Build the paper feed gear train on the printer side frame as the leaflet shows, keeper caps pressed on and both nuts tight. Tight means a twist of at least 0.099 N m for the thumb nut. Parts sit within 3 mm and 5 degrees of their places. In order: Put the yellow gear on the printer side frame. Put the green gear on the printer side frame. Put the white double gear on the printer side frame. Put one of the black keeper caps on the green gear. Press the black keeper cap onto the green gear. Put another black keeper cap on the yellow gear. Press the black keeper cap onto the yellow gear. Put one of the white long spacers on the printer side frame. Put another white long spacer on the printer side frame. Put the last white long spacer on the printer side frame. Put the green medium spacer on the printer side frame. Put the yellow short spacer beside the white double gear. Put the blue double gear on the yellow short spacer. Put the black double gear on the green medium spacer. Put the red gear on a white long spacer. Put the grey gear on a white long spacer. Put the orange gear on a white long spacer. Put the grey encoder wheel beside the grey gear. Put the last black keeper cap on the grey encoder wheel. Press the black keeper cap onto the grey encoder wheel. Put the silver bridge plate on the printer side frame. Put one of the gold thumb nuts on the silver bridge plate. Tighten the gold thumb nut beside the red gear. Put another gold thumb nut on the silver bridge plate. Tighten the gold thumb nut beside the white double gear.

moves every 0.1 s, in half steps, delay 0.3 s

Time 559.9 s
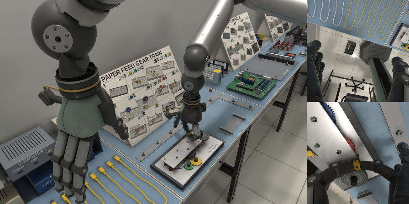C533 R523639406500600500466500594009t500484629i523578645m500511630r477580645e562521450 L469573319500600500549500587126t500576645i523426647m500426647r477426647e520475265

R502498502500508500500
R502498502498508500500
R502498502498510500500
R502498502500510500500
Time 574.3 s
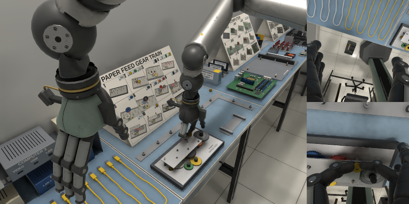C533 R523639406500600500555500583007t500485628i523578645m500510630r477580645e564528454 L469573319500600500549500587126t500576645i523426647m500426647r477426647e521476265

Rt500512494m500483490
R502498500
hold
hold
Rt500510494m500484490
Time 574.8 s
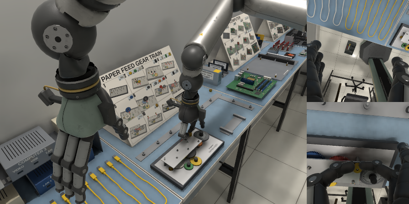C533 R522639407500600500555500583004t500486628i523578645m500509630r477580645e564528454 L468573319500600500549500587126t500576645i523426647m500426647r477426647e521476265

hold
R512496493t500510495m500485490
Rm500485490
Rt500507496i500503498m500490492r500502498
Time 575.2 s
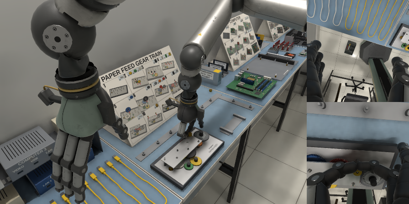C533 R521640407500600500556500583000t500490627i523578645m500504629r477580645e564528454 L468573319500600500549500587126t500576645i523426647m500426647r477426647e521476265

Rt500499499i500512493m500501497r500511493
Rt500491501i500518489m500513501r500518489
Rt500488503m500516502r500519488
Rt500488503i500513491m500517503r500514490
Rt500492501i500509493m500515503
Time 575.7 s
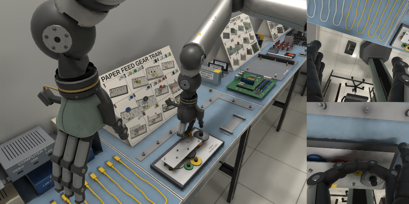C533 R521640407500600500556500583000t500491627i523584642m500503628r477585641e564528454 L468573319500600500549500587126t500576645i523426647m500426647r477426647e521476265

Rt500496500i500507494m500505501
Rt500500499m500499500
Rm500497500
hold
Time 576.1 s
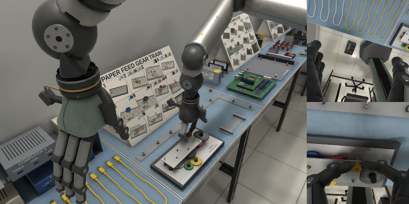C533 R523639406500600500555500583022t500480630i523599632m500519631r477601631e564528454 L469573319500600500549500587126t500576645i523426647m500426647r477426647e521476265

R506498498500490500500
R512498495500474500500
R512498495500452500500
R506496498500434500500
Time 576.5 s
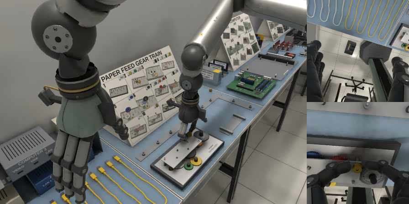C533 R522639407500600500555500583022t500479628i523603629m500519631r477602629e564528454 L468573319500600500549500587126t500576645i523426647m500426647r477426647e521476265

R502496500500424500500
R500498500500420500500
R502500502500430500500
R502498500500446502500
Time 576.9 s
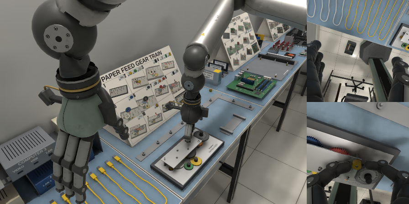C533 R524639406500600500526500597021t500480629i523603629m500519631r477603629e564526453 L469573319500600500549500587126t500576645i523426647m500426647r477426647e521476265

R504498502500468502500e498488492
R502498502500488500500
R502498500500498500500
hold
